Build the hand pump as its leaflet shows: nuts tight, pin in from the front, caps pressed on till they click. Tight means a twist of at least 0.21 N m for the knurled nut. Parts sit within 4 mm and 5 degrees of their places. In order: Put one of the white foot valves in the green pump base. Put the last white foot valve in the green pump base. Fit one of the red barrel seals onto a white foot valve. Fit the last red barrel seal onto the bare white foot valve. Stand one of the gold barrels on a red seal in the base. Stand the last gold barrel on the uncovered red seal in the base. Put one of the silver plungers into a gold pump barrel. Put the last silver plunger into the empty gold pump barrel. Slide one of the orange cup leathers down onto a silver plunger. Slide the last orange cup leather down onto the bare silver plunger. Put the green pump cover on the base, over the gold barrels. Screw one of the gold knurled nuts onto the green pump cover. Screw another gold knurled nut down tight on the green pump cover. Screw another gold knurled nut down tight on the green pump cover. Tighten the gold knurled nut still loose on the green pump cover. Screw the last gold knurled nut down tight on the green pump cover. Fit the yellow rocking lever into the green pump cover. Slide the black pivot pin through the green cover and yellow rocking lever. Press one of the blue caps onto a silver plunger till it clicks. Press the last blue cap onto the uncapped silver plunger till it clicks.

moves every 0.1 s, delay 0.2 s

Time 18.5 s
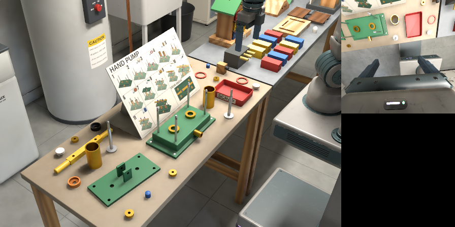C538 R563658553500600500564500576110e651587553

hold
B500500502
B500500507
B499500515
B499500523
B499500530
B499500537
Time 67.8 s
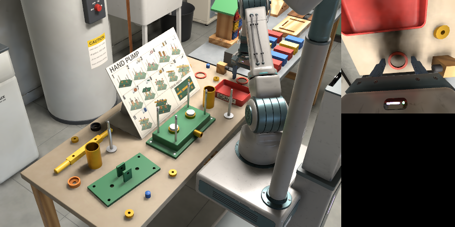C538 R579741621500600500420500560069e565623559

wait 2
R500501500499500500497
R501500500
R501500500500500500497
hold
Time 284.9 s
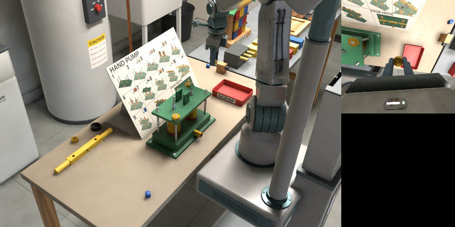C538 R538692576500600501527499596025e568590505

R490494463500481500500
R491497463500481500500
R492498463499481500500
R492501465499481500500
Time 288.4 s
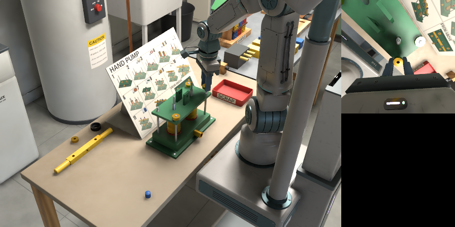C538 R529699545500600499471500596025e566587486

hold
R500502500
R500503500
hold
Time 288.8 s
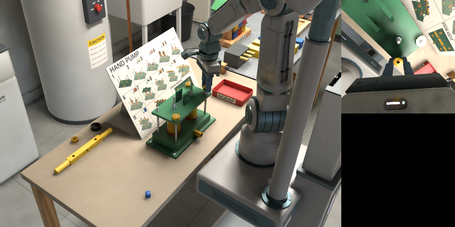C538 R529700545500600499471500596025e566587486

R500501499
hold
hold
hold
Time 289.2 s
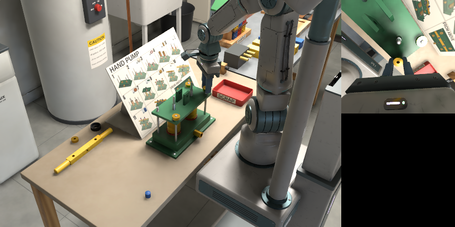C538 R529701544500600500471500596025e566587487

hold
R500502500
R500504500
R500505499
R500504499
R500504499
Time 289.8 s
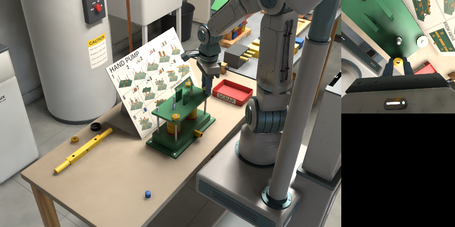C538 R529703544500600500471500596025e566587488

R500504500
R500503499
R500503499500500500500
hold
hold
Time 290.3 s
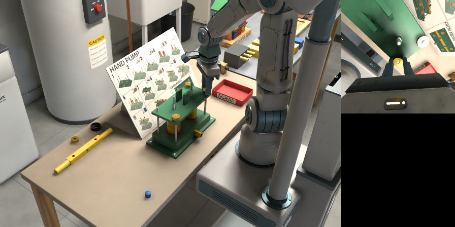C538 R529703545500600500471500596025e566587489

R500503499500521500500
R500503499500542500500
R500503499500552500500
R500503499500553500500
R500503499500554500500
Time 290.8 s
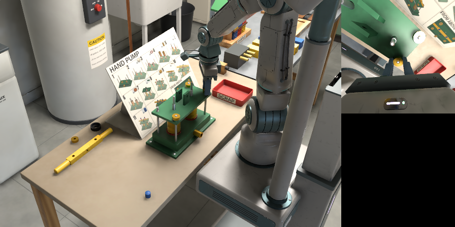C538 R529703545500600500517500599025e566587489

R500503499500554500500
R500503499500554500500
R499503499500554500500
R499503499500554500500
